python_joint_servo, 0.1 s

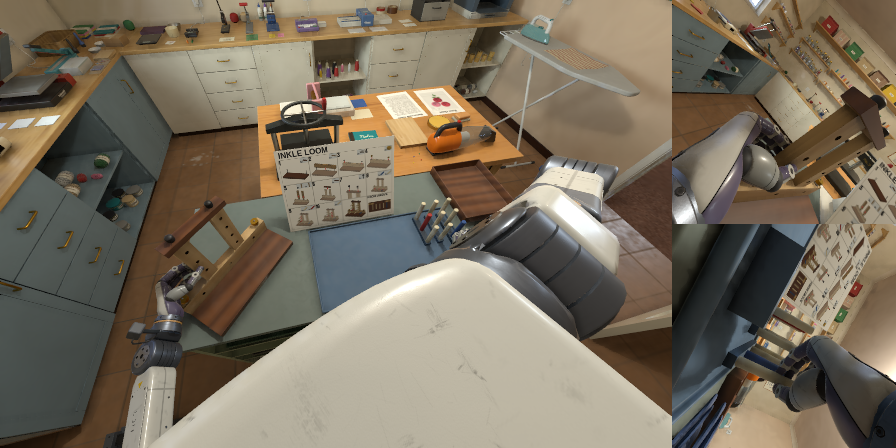R joints 12 75 -119 92 -52 -104 95, 147 -630 955, 33 -92 -20, 94 34 1, 10, tips 15 36 124, 21 61 125, 4 62 125, -12 54 121, -28 58 109. L joints -1 18 -16 85 -51 16 153, 560 116 1006, 40 -91 -8, -92 -40 0, 16, tips 15 -29 124, 21 -60 126, 4 -61 125, -12 -61 122, -27 -57 109. Torso joints 909. Base. Camera 107 -43 1609, 45 -34 -83, -61 -79 0
right.servo_j([0.211, 1.317, -2.083, 1.603, -0.915, -1.819, 1.651])
right.gripper.move(0.010)
right.move_thumb(0.015, 0.036, 0.124)
right.move_index(0.021, 0.061, 0.125)
right.move_middle(0.004, 0.062, 0.125)
right.move_ring(-0.012, 0.054, 0.121)
right.move_little(-0.028, 0.058, 0.109)
left.servo_j([-0.018, 0.313, -0.285, 1.491, -0.888, 0.285, 2.675])
left.gripper.move(0.016)
left.move_thumb(0.015, -0.029, 0.124)
left.move_index(0.021, -0.060, 0.126)
left.move_middle(0.004, -0.061, 0.125)
left.move_ring(-0.012, -0.061, 0.122)
left.move_little(-0.027, -0.057, 0.109)
torso.move(0.909)
base.move(0.000, 0.000, 0.000)

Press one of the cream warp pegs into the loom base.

right.servo_j([0.216, 1.349, -2.083, 1.642, -0.933, -1.819, 1.638])
right.gripper.move(0.000)
right.move_thumb(0.017, 0.054, 0.117)
right.move_index(0.020, 0.048, 0.120)
right.move_middle(0.005, 0.054, 0.122)
right.move_little(-0.028, 0.059, 0.109)
left.servo_j([-0.017, 0.305, -0.281, 1.481, -0.887, 0.293, 2.666])
left.gripper.move(0.001)
left.move_thumb(0.018, -0.060, 0.112)
left.move_index(0.020, -0.042, 0.119)
left.move_middle(0.005, -0.054, 0.122)
left.move_ring(-0.012, -0.054, 0.120)
